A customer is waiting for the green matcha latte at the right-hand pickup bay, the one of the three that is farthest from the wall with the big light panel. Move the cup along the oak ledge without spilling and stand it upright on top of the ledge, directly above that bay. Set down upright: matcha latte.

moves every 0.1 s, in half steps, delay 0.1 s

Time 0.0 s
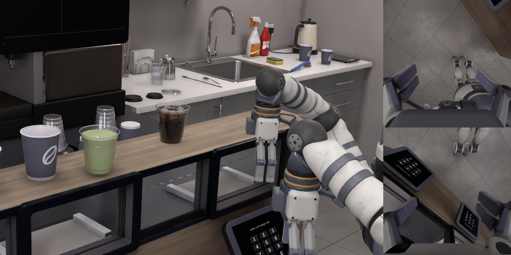C517 R554641618500600500501500400120e598616659 L557641508500600500499500600120e600616467

hold
R496500499502498500500
R488500496506492501500
R475500494512484502500
R463498490518476503500
R455496488522472504500e481480446
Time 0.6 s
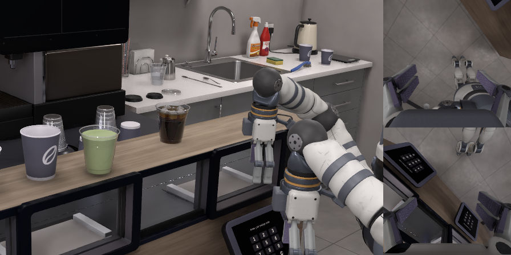C517 R550641617499600507511507401120e595614654 L557641508500600500499500600120e600616467

R454496486526470504500e484478440
R454496486528470505500e483482442
R454496486525470506500e483488446
R455496488525470506500e482492450
R455496488527470507500
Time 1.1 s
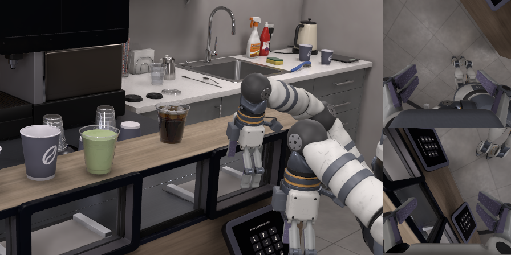C517 R538640614492596527535528411120e590611639 L557641508500600500499500600120e600617467

R457494489527470507500
R459494489528470505500
R459494489528470505500
R461492489527470507500
R463492490527470507500
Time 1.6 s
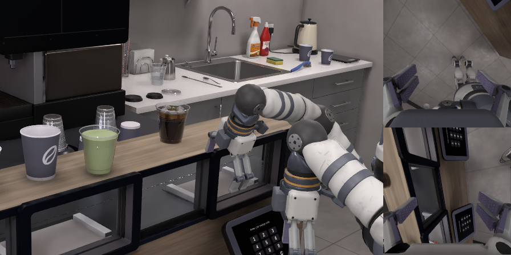C517 R528638611479587545555549432120e587610629 L557641508500600500499500600120e600616468

R463492490527470507500
R465492488530472505500
R465492490530472505500
R467490490530472505500
R469490491530472505500e498502489
